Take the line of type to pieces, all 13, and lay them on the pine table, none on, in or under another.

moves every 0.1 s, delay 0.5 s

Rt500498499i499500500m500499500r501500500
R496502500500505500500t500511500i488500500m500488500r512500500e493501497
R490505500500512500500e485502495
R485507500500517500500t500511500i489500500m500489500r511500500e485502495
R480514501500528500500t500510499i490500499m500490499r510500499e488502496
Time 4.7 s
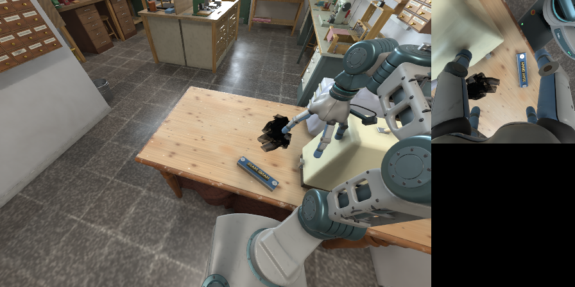C552 R588604342500600500401500516160t500407658i593500658m500593658r407500658e580548273

R475524501500543500500t500511499i489500499m500489499r511500499e488503497
R473535501500551499500t500511500i489500500m500489500r511500500
R474541501500553499500t500512500i488500500m500488500r512500500
R479544500500554500500t500513500i488500500m500488500r512500500
R482545500500554501500t500512500i489500500m500489500r511500500
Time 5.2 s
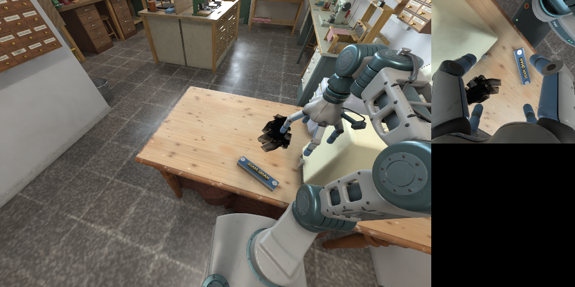C552 R583608342499600500409499542140t500421658i579500658m500579658r421500658e575549271

R485542501500553501500t500512500i488500500m500488500r512500500
R488537500500553500500t500512500i488500500m500488500r512500500
R491530500501546500500t500512500i488500500m500488500r512500500
R494523500501535500500t500512500i488500500m500488500r512500500
R497513500501521500500t500512500i488500500m500488500r512500500
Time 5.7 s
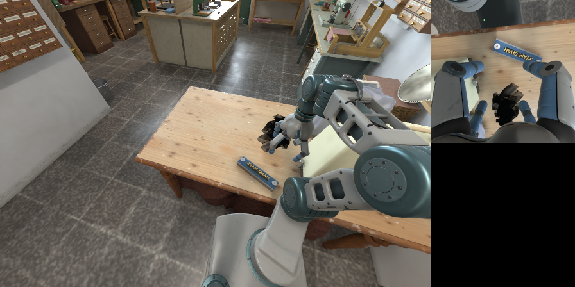C552 R571630343500600500483500598103t500440657i562500658m500562658r438500658e568550272

R499505500t500512500i488500500m500488500r512500500
Rt500512500i487500500m500487500r513500500
Rt500511500i487500500m500487500r513500500
Rt500505500i489500500m500489500r511500500
Rt500503500i494500500m500494500r506500500
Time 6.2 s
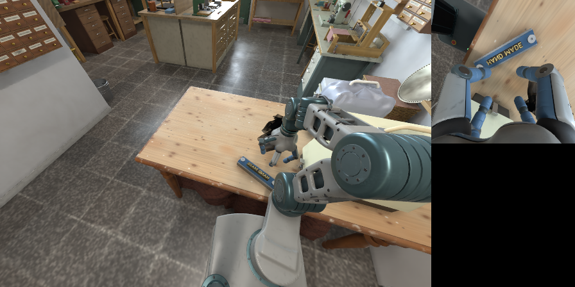C552 R566644343500600500552500585068t500458658i545500658m500545658r455500658e561549277

Rt500503499i496500498m500496498r504500498
R501502497500503500500t500501500i498500500m500498500r502500500
R503507488500514500500t500505498i491500497m500491497r509500497
R505512480500522500500t500512495i480500492m500480492r520500492e515502486
R504512480500523500500t500500501i500500501m500500501r500500501e535499487
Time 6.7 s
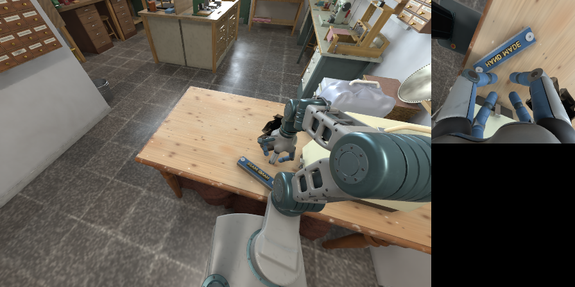C552 R566644343500600500553499585039t500471658i529500658m500529658r471500658e561549277

R505510483500520501500t500496502e539497491
R503509485500518501500e531497494
R502509486500518501500e524498495
R503509486500518501500e520498495
R504511485500522501500i501500500m500501500e517498496
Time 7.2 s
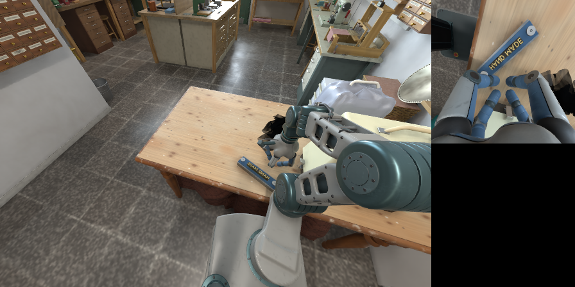C552 R568648336501600500573499569016t500480654i516500653m500515653r485500653e568550272

R504518482500535500500r499500500e516497499
R505524481500545500500e512498503
R504524485500542501500e506499507
R501518492500531501500e502500508
R500510497500517500500
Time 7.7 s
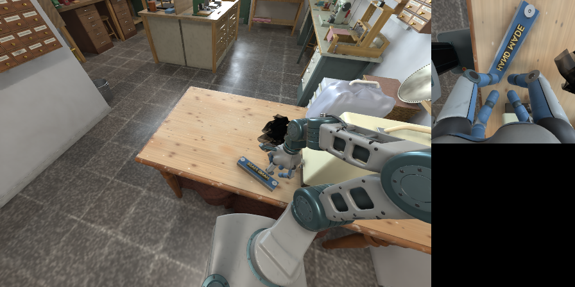C552 R569654329500600500592500540033t500473657i526500658m500526658r474500658e580548270

hold
hold
R500501501t500501500
R500507501
R500513501
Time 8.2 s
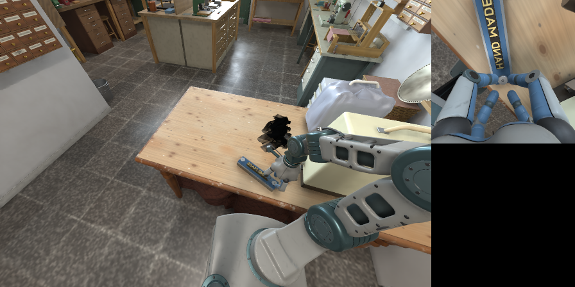C552 R571664323500600500598500480034t500473657i526500658m500526658r474500658e583548273

R500515500
R500512500t500505500i495500500m500495500r506500500e500504508
R500506500
Rt500505500i495500500m500495500
Rt500501500i495500500m500494500r506500500
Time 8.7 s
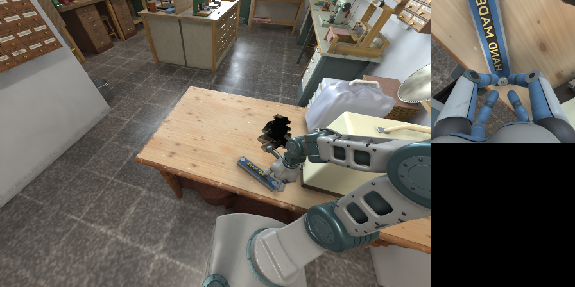C552 R571667323500600500598500479033t500474657i526500658m500526658r474500658e583548276

R500500500t500501500i497500500m500497500r501500500
Rt500503499i495500498m500495498r506500497
R500501500500499500500t500507497i492500496m500493496r510500495
hold
R500500500
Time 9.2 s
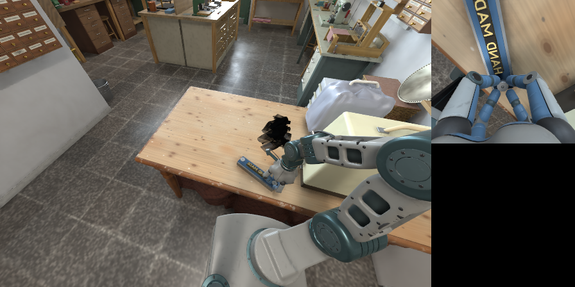C552 R571670323500600500598500479023t500479658i521500658m500521658r478500658e583549278

R500500500500488500500t500505498
R500500500500467500500
R500500500500451500500m500493497
R500500500500445500500t500506497i492500496m500492496r510500495
R500500500500445500500i491500495m500491495r511500494
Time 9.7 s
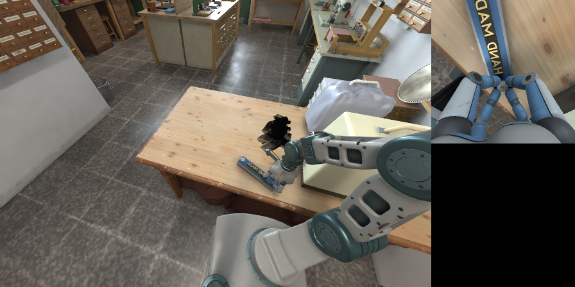C552 R571670323500600500598500480020t500480657i519500657m500519657r480500658e582549278

R500500500500445500500t500507497i490500495r512500494
R500500500500444500500
R500500500500444500500
R500501500500445500500t500504498i493500496m500494498r508500496
R500501500499445500500t500503499i495500498m500497500r506500498
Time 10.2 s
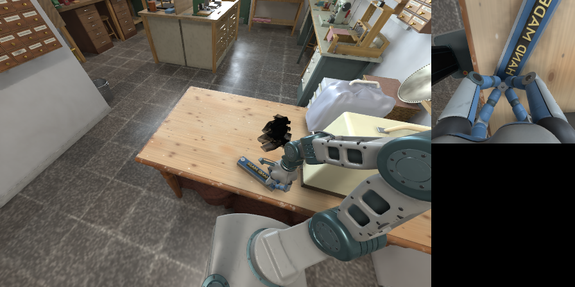C552 R571670323500600500582500557019t500481657i519500657m500518657r481500657e582549278

R500502500499444499500
R500502500500444500500
R501502500500445500500
R501502500500445500500
R500502500500445499500
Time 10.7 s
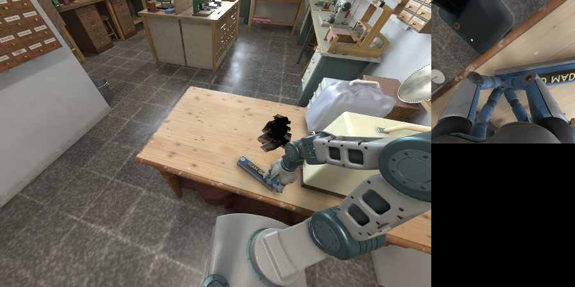C552 R571669323500600500496500600017t500481656i518500656m500517656r482500656e583549278

R500502500500445499500
R501502500500444500500
R501503500500444500500
R501503500500445500500i495499498m500497498
R500502500500445499500i495499498
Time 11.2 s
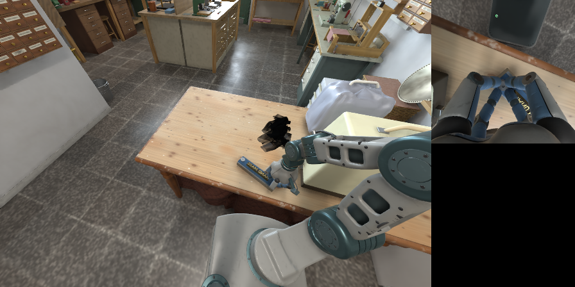C552 R571669323500600500413500550017t500482656i518500656m500517657r482500657e583549278

R500502500500445499500i495499498m500496498
R501503500500444500500i495499498
R501503500500444500500
R501502500500445500500
R500502500500457500500t500501499i498500499m500498499r503500499
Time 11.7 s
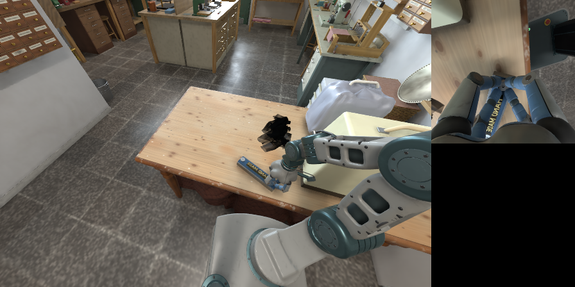C552 R571669323500600500411500454017t500482656i518500656m500518656r482500657e583549278

R500503500500478500500t500500499i501500500m500501500r501500500
R501503500500500500500t500498500i502500500m500502500r498500500
R501502501500517500500t500496500i504500500m500504500r496500500
R500502500500533500500
R500502500500547499500
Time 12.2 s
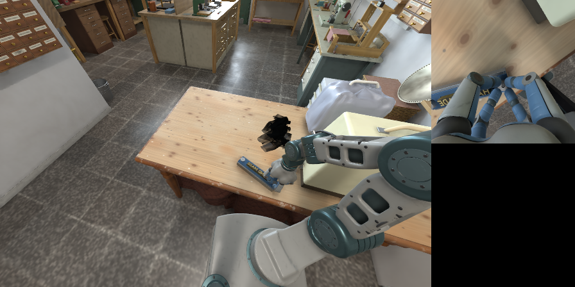C552 R571669323500600500486500401017t500482656i518500656m500518656r482500657e583549278

R500501500500555499500m500501500
R500500501500558500500
R500500501500558500500
R500500500500558500500r498500500
R500500500500558500500r498500500
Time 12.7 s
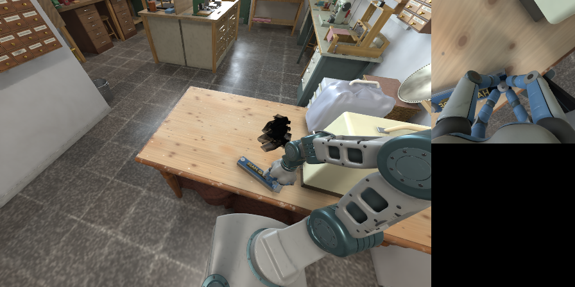C552 R571670323500600500451500413025t500478656i522500656m500522656r479500657e582549278

R500500500500557500500
R500500500500557500500t500499501i501500501m500501501
R500500500500557500500t500498501i502500501m500502501r499500501
R500500500500558500500
R500500500500558501500m500503501
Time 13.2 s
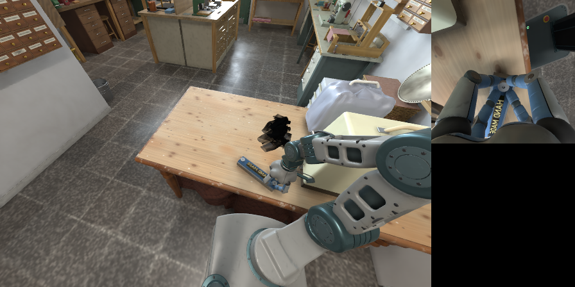C552 R571670323500600500400500500026t500477656i522500656m500522656r477500657e582548279

R500500500500558501500
R500500500500557500500m500503501
R500500500500557500500
R500500500500557500500
R500500500500558500500r499500500
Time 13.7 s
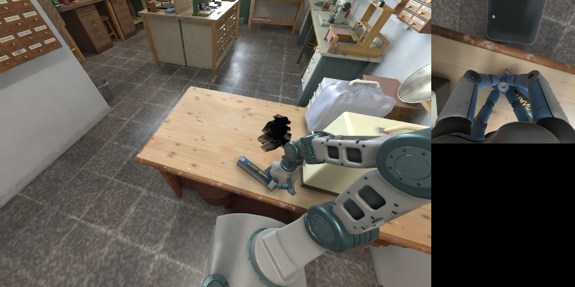C552 R571670323500600500449500586027t500476657i524500657m500522656r476500658e582548278

R500500500500558500500i501500500
R500501500500558501500
R500501500500557501500
R500500500500557500500i504500502
R499500500500558500500
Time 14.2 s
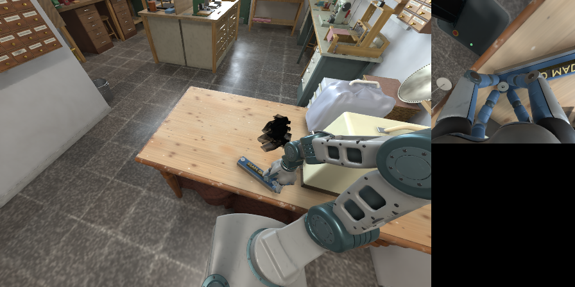C552 R571670323500600500549500587030t500476657i523500657m500525657r476500658e582548279

R500500500500558500500i501500500
R500500500500557500500
R500500500500557500500
R500500501500558500500
R500500501500546500500t500503501i495500500m500496500r505500500
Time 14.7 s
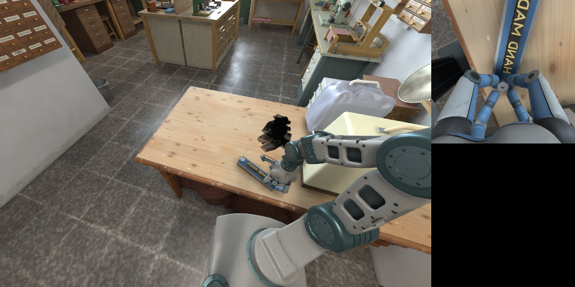C552 R571670323500600500600500501030t500476657i525500658m500525657r475500658e582548279

R500500501500523500500i496500500
R500500500t500503501i496500500m500496500r506500500e493527469
Rt500504500i495500500m500495500r506500500
Rm500501500r503500498
Rt500501500i499500500m500499500r508500497
